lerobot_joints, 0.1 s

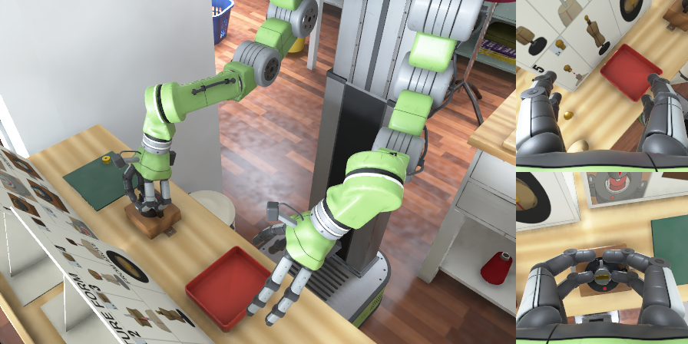R joints -8 -19 71 53 25 -99 134, 580 -149 64, 39 -4 -92, -11 -99 0, 7, tips 19 -15 128, 18 9 126, -18 21 130, -18 -20 131. L joints 18 -7 49 85 75 -128 80, 565 223 166, 47 -36 -81, -74 -66 -13, 126, tips 18 74 147, 18 -74 147, -18 -74 147, -18 74 147. Torso joints 751. Base. Camera 864 494 781, -52 -51 -68, -71 71 1
{"right_j1.pos": -8.3, "right_j2.pos": -19.2, "right_j3.pos": 71.3, "right_j4.pos": 52.6, "right_j5.pos": 24.6, "right_j6.pos": -98.5, "right_j7.pos": 134.3, "right_grip.pos": 6, "right_thumb_x.pos": 18.7, "right_thumb_y.pos": -14.8, "right_thumb_z.pos": 127.8, "right_index_x.pos": 18.4, "right_index_y.pos": 8.7, "right_index_z.pos": 126.1, "right_middle_x.pos": -18.4, "right_middle_y.pos": 20.6, "right_middle_z.pos": 130.4, "right_ring_x.pos": -18.4, "right_ring_y.pos": -19.9, "right_ring_z.pos": 130.5, "left_j1.pos": 17.6, "left_j2.pos": -7.2, "left_j3.pos": 48.7, "left_j4.pos": 85.1, "left_j5.pos": 75.3, "left_j6.pos": -127.8, "left_j7.pos": 80.1, "left_grip.pos": 100, "left_thumb_x.pos": 18.4, "left_thumb_y.pos": 74.0, "left_thumb_z.pos": 146.6, "left_index_x.pos": 18.4, "left_index_y.pos": -74.1, "left_index_z.pos": 146.5, "left_middle_x.pos": -18.4, "left_middle_y.pos": -74.1, "left_middle_z.pos": 146.5, "left_ring_x.pos": -18.4, "left_ring_y.pos": 74.1, "left_ring_z.pos": 146.5, "t1.pos": 750.6, "forward.pos": 0.0, "left.pos": 0.0, "turn_left.pos": 0.0}

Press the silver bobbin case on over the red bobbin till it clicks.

{"right_j1.pos": -8.3, "right_j2.pos": -19.2, "right_j3.pos": 71.2, "right_j4.pos": 52.6, "right_j5.pos": 24.5, "right_j6.pos": -98.3, "right_j7.pos": 134.2, "right_grip.pos": 11, "right_thumb_x.pos": 18.7, "right_thumb_y.pos": -17.3, "right_thumb_z.pos": 130.6, "right_index_x.pos": 18.4, "right_index_y.pos": 17.3, "right_index_z.pos": 131.0, "right_middle_x.pos": -18.4, "right_middle_y.pos": 16.6, "right_middle_z.pos": 130.4, "right_ring_x.pos": -18.4, "right_ring_y.pos": -16.9, "right_ring_z.pos": 130.5, "left_j1.pos": 17.5, "left_j2.pos": -7.2, "left_j3.pos": 48.6, "left_j4.pos": 85.0, "left_j5.pos": 75.3, "left_j6.pos": -127.8, "left_j7.pos": 80.1, "left_grip.pos": 100, "left_thumb_x.pos": 18.4, "left_thumb_y.pos": 74.0, "left_thumb_z.pos": 146.6, "left_index_x.pos": 18.4, "left_index_y.pos": -74.1, "left_index_z.pos": 146.5, "left_middle_x.pos": -18.4, "left_middle_y.pos": -74.1, "left_middle_z.pos": 146.5, "left_ring_x.pos": -18.4, "left_ring_y.pos": 74.1, "left_ring_z.pos": 146.5, "t1.pos": 750.5, "forward.pos": 0.0, "left.pos": 0.1, "turn_left.pos": 0.0}
